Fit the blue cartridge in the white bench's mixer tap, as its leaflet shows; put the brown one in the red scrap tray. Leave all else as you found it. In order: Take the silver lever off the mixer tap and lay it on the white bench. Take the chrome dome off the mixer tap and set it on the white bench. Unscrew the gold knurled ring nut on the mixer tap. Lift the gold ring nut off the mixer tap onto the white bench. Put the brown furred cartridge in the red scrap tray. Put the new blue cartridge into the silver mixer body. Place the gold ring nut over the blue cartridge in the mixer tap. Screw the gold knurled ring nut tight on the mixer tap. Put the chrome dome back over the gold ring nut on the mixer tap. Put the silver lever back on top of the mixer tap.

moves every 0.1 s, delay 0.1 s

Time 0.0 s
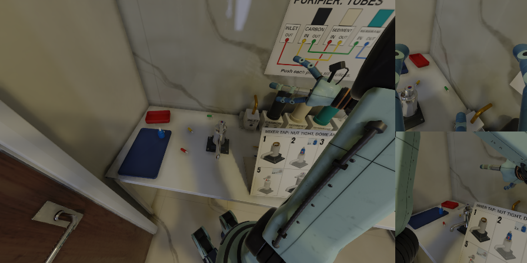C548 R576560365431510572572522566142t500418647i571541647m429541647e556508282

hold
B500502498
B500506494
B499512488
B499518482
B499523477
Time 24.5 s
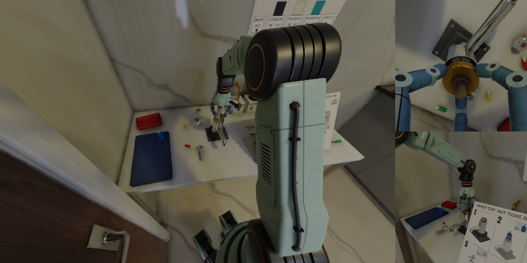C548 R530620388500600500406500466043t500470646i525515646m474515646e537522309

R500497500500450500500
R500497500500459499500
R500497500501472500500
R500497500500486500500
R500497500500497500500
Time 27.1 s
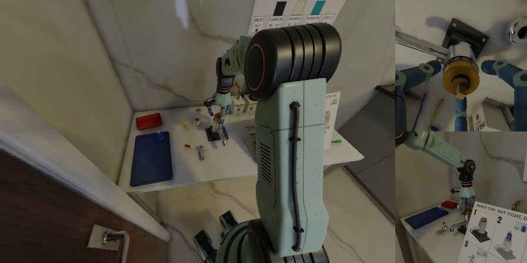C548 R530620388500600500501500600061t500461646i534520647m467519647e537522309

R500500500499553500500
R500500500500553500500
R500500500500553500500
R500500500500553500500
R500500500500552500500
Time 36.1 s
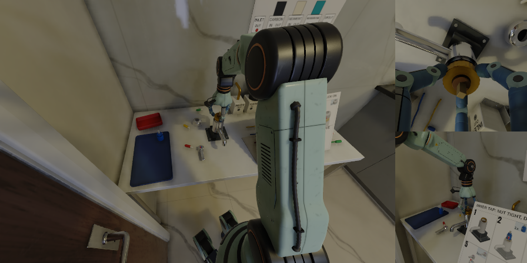C548 R530620388500600500477500597043t500471646i525515646m475516647e537522309

R500496500501444500500
R500496500501445500500
R500496500500444500500
R500496500500445500500
R500496500500444500500
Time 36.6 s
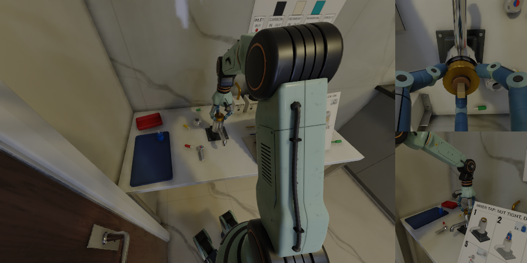C548 R530620388500600500404500528043t500471646i525515646m474515647e537522309

R500496500501444499500
R500497500501445500500
R500496500500446500500
R500496500500454500500
R499497500500466500500
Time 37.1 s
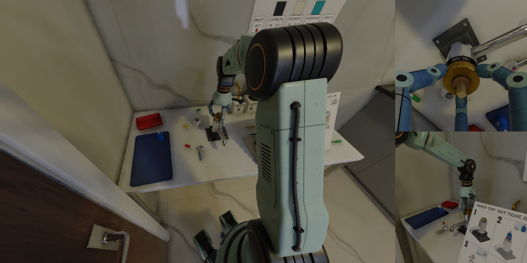C548 R530620388500600500429500430043t500471646i525516646m474515647e537522309

R500497500501481500500
R500497500501494500500
hold
R500497500500500500500t500533482i463476473
Rt500526488i471481482m531479480
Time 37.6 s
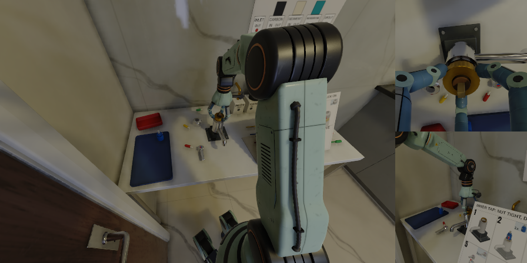C548 R530620388500600500455500411043t500471646i525516646m474515647e537522309

R500498500t500509497i489493496m512492496
R500499500500502500500t500499500i500501500m499500500
R500499500500508500500t500497500i502502500m498501500
R500499500500516500500t500495500i503502500m496502500
R500500499500532500500t500492500i506504500m493503499
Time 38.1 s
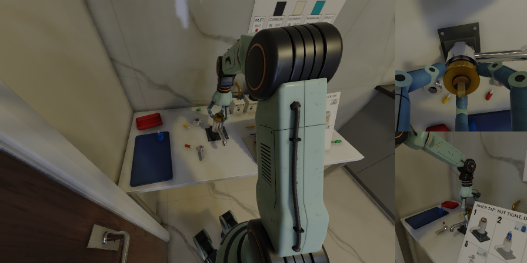C548 R530619388500600500448500415049t500468647i528517646m472517647e537522309

R500501499500546500500t500494500i507503500
R500501500499552500500t500497500i504502500m497501499
R500500500499554500500i501500500m499500500
R500500500500554500500
R500500500500554500500
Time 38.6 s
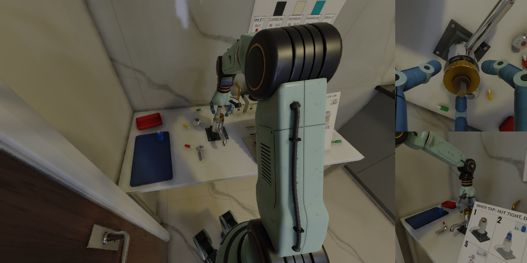C548 R530619388500600500401500487061t500461647i534520647m466519646e537522309

R500500500500555500500
R500500500500554501500
R500500500500553501500
R500500500500553500500
R500500500500555500500
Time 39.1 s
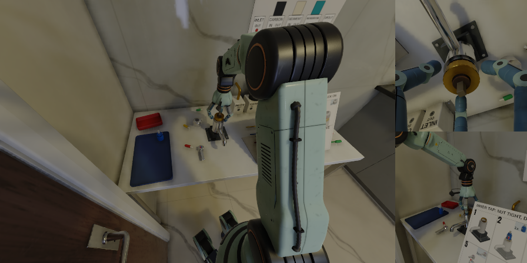C548 R530619388500600500439500579061t500461647i533520647m466519647e537522309

R500500500500555500500
R500500500500554500500
R500500500500554501500
R500500500500554501500
R500500500500554500500
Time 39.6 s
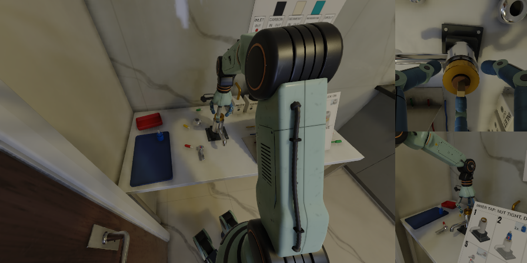C548 R530619388500600500538500593061t500461647i533520647m466519647e537522309

R500500500500553500500
R500500500500552500500
R500500500500543500500
R500500500500529500500t500506500i495497500m505497500
R500500500500514500500t500512500i490494500m510494500
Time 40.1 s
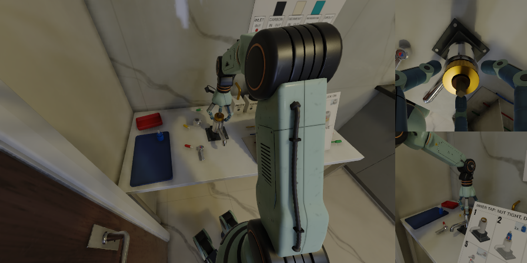C548 R530619388500600500596500527061t500462647i533520647m466519647e537522309

R500500500500500500500t500512500i490494500m510494500
R500500500500484500500m507496500
R500500500500471500500t500512495i486491493m515492493
R500500500500460500500t500525488i471482482m531483482
R500499500500452500500t500534480i461476470m540477470
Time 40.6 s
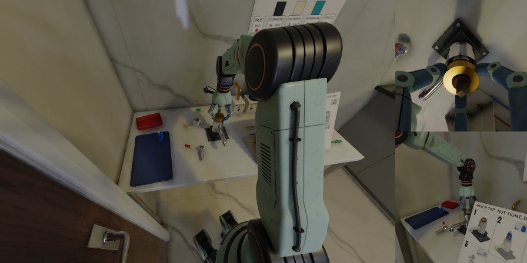C548 R530619388500600500587500549045t500470647i526516647m473515647e537522309

R500498500500449500500t500533482i462477473m539478472
R501497500500450500500i462478473
R501496500500449500500t500531483
R500496500500449500500
R500496500501448500500
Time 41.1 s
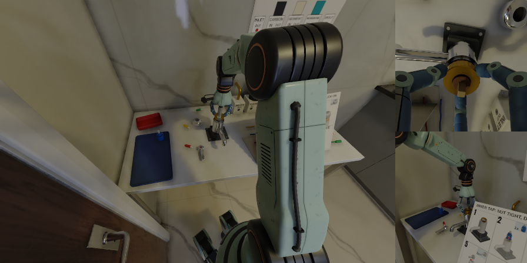C548 R530619388500600500509500600043t500471646i526515646m473514646e537522309

R500496500501449500500
R500496501500449500500
R500496501500449500500
R500496500500449500500
R500496500500449500500
